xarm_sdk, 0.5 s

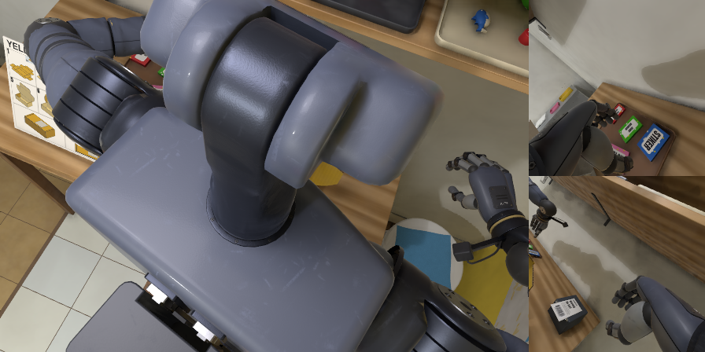R 450 -223 1109, 40 35 -85, 63 57 53, 30, tips 15 24 124, 21 69 125, 4 70 125, -12 70 122, -28 72 109. L 460 473 960, 4 8 -100, -22 -97 -9, 69, tips 15 -5 125, 21 -89 125, 4 -89 125, -13 -90 122, -27 -91 109. Base. Camera -58 -62 1812, 36 18 -91, 59 -80 8
right.set_servo_cartesian([449.9, -223.4, 1109.2, 147.9, 0.2, 131.7])
right.set_gripper_position(267)
right.move_thumb(14.6, 24.4, 123.9)
right.move_index(21.0, 69.3, 125.3)
right.move_middle(4.3, 69.8, 125.3)
right.move_ring(-12.5, 69.9, 121.7)
right.move_little(-27.8, 72.0, 109.4)
left.set_servo_cartesian([460.0, 472.6, 959.6, -175.0, -0.9, -12.9])
left.set_gripper_position(612)
left.move_thumb(15.0, -4.9, 124.5)
left.move_index(21.3, -88.8, 125.4)
left.move_middle(3.6, -89.2, 125.1)
left.move_ring(-12.7, -89.6, 121.7)
left.move_little(-27.4, -91.1, 108.6)
base.move(0.0, 0.0, 0.0)

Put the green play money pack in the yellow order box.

right.set_servo_cartesian([450.0, -223.2, 1109.2, 148.0, 0.2, 131.7])
right.move_thumb(14.7, 24.4, 123.9)
right.move_index(21.0, 69.2, 125.2)
right.move_middle(4.3, 70.2, 124.9)
right.move_ring(-12.5, 70.4, 121.2)
right.move_little(-27.6, 71.4, 109.4)
left.set_servo_cartesian([464.9, 554.4, 883.7, -179.7, 0.2, 1.9])
left.set_gripper_position(632)
left.move_thumb(15.0, -2.9, 124.5)
left.move_index(21.2, -88.9, 125.4)
left.move_middle(3.6, -90.2, 125.1)
left.move_ring(-12.7, -90.6, 121.7)
left.move_little(-27.4, -92.1, 108.5)
base.move(0.1, 0.0, 0.0)
